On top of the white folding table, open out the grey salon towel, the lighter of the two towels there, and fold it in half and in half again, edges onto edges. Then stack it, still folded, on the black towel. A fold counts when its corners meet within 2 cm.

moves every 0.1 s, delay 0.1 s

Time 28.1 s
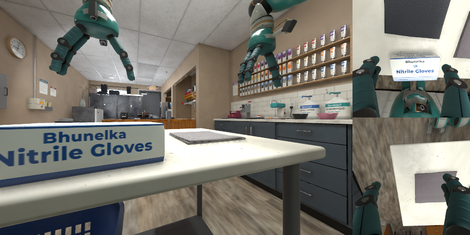C500 R567472341501600500405501467126t500425646i512574647m488574647e610429282 L454472321500600500595500532126t500575645i512426647m488426647e405428266 E480500

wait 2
R502500501
R504501501500502501500
R507502502500503502500
R509503503500504503500e508507498
R511504504501504504500e509509498
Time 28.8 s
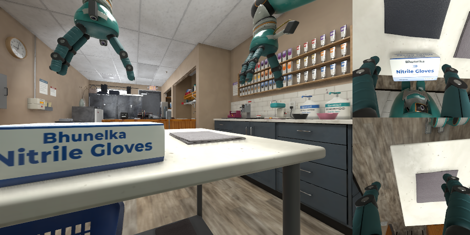C500 R569472341499600500405499470126t500425646i512574647m488574647e612431282 L454472321500600500595500532126t500575645i512426647m488426647e405428266 E480500

R512505505501505504500e511512498
R513507505500506505500e511514500
R513510506499506505500e511516501
R511513507499506506500e511519504
R509515508498505506500e511521505
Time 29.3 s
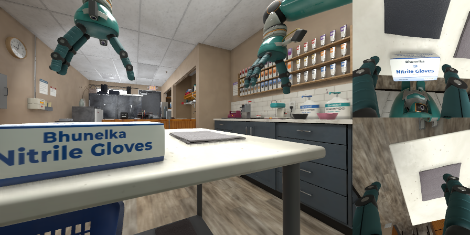C499 R574474343489599501403490479126t500425646i512574647m488574647e616436281 L452470319500600500594500533126t500575645i512426647m488426647e404426263 E480500

R506517509498505506500e509522508
R502519510497504506500e507524509
R497520511497503506500e503524513
R492522511497502505500e500524516
R486522511497501504500e497523520
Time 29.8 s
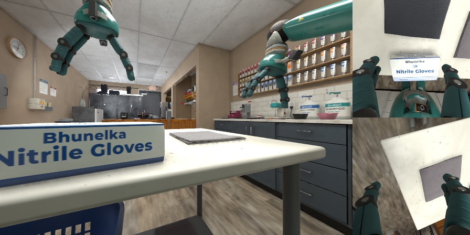C499 R575484348477597497403477488126t500425646i512574647m488574647e620448286 L452470319500600500594500533126t500575645i512426647m488426647e404426263 E480500

R478520513497500504500e493522523
R475520513496499503500e489518524
R473517512497498501500e486515524
R469514511498496500500e482512526
R467511510499495499500e480507525
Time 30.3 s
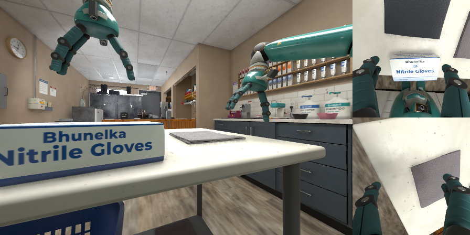C500 R562494355473596491405472488126t500425646i512574647m488574647e616459298 L452470319500600500594500533126t500575645i512426647m488426647e404426263 E480500

R466507510500495497500e478501523
R465504509501495496500e477499521
R465501507501495495500e475498521
R467499506502495495500e475493518
R470497505503495494500e476489515
